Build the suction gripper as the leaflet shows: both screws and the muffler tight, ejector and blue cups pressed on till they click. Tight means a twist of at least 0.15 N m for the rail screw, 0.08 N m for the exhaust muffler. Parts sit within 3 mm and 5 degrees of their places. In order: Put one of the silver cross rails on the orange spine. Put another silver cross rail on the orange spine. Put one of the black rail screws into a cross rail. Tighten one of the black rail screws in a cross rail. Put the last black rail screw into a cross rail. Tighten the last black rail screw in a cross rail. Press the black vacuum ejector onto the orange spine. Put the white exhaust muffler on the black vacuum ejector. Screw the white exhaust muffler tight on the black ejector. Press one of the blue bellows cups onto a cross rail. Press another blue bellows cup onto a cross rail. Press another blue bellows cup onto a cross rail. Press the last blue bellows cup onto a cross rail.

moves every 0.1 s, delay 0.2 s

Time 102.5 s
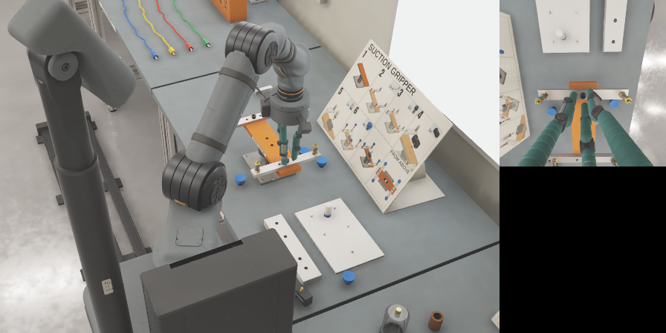C543 R524788573500600500470500405023e501679531

R500503500500447500500
R500502500500467500500
hold
R500500500500499500500
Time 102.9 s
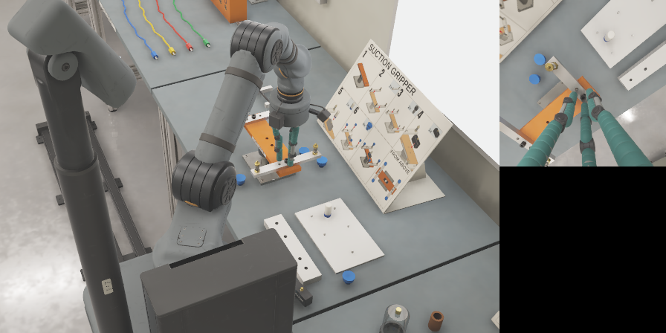C543 R524789573500600500552500415023e503678531

hold
hold
R500501500
R499502500500500500477
hold
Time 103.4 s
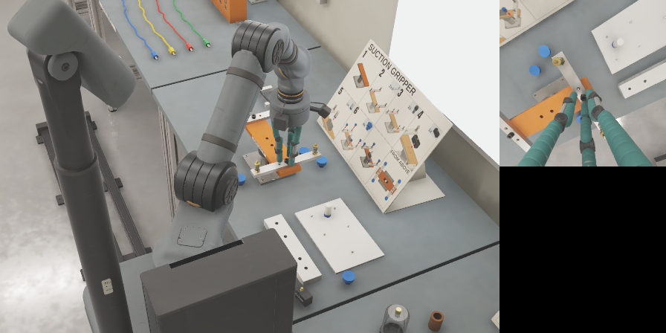C543 R524789573500600500560500420023e503678531

hold
hold
hold
hold
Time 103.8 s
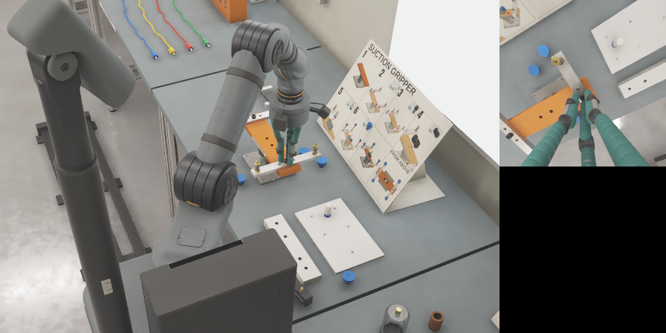C543 R524789573500600500560500420013e503679532

hold
hold
R500500501500504500500
R500500501500524500500
